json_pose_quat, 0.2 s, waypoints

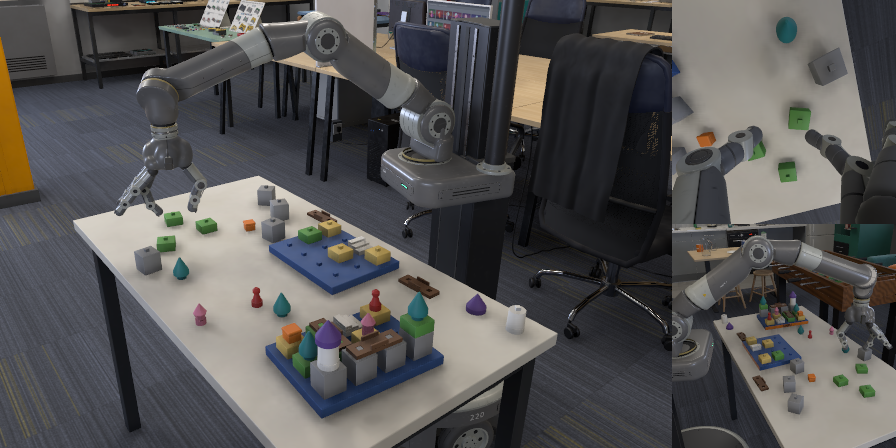R 749 9 119, -1 0 -100, 99 -13 -1, 58, tips 0 -41 176, 30 125 157, 0 39 178, -30 125 157. Base. Camera 854 1399 684, -32 -85 -42, -94 35 0
{"arm": {"position": [0.749, 0.009, 0.119], "rotation": [0.005, -0.752, -0.659, 0.004], "gripper": 0.058, "thumb": [0.000, -0.041, 0.176], "index": [0.030, 0.125, 0.157], "middle": [0.000, 0.039, 0.178], "ring": [-0.030, 0.125, 0.157]}, "base": [0.000, 0.000, 0.000]}

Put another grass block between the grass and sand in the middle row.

{"arm": {"position": [0.770, -0.004, 0.105], "rotation": [0.002, -0.756, -0.655, 0.000], "index": [0.030, 0.124, 0.157]}}
